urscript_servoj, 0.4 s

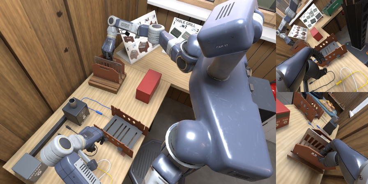R joints 45 80 -86 23 118 -94 -109, 554 -414 1012, 0 0 -100, 8 100 0, 0, tips 15 40 124, 24 49 125, 6 50 124, -10 41 65, -21 39 59. L joints 60 66 -70 97 104 -101 -69, 386 203 1091, 0 0 -100, 31 95 0, 22, tips 15 -28 124, 24 -66 125, 6 -65 125, -10 -40 66, -22 -39 59. Torso joints 694. Base. Camera 210 400 1793, 9 -60 -80, -97 -25 8
servoj([0.7935, 1.3934, -1.5068, 0.4052, 2.0549, -1.6336, -1.8981]) # right
rq_move(255) # right
set_thumb([0.015, 0.040, 0.124]) # right
set_index([0.024, 0.049, 0.125]) # right
set_middle([0.006, 0.050, 0.124]) # right
set_ring([-0.010, 0.041, 0.065]) # right
set_little([-0.021, 0.039, 0.059]) # right
servoj([1.0532, 1.1437, -1.2234, 1.6993, 1.8103, -1.7593, -1.2037]) # left
rq_move(196) # left
set_thumb([0.015, -0.028, 0.124]) # left
set_index([0.024, -0.066, 0.125]) # left
set_middle([0.006, -0.065, 0.125]) # left
set_ring([-0.010, -0.040, 0.066]) # left
set_little([-0.022, -0.039, 0.059]) # left
set_torso([0.694])
set_base([0.000, 0.000, 0.0000])

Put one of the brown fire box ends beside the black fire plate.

servoj([0.8137, 1.4111, -1.4970, 0.4479, 2.0530, -1.6421, -1.8672]) # right
set_thumb([0.017, 0.060, 0.117]) # right
set_index([0.021, 0.038, 0.121]) # right
set_middle([0.005, 0.043, 0.121]) # right
set_ring([-0.010, 0.041, 0.061]) # right
set_little([-0.020, 0.039, 0.055]) # right
servoj([1.0568, 1.1426, -1.2235, 1.7030, 1.8105, -1.7598, -1.2037]) # left
rq_move(197) # left
set_ring([-0.010, -0.041, 0.065]) # left
set_little([-0.021, -0.039, 0.059]) # left
